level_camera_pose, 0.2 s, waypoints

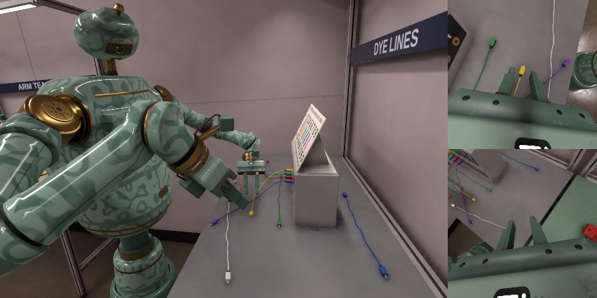R 6 223 416, 54 78 33, 53 -1 -85, 30. L 79 433 859, -6 79 -61, -99 0 10, 30. Base. Camera 528, -2 28 96, 100 8 0
R501556354554578533553499415030 L520608465494579439401500510030 B500500500

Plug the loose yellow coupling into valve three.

R502556354 L518614465493579440401500512030
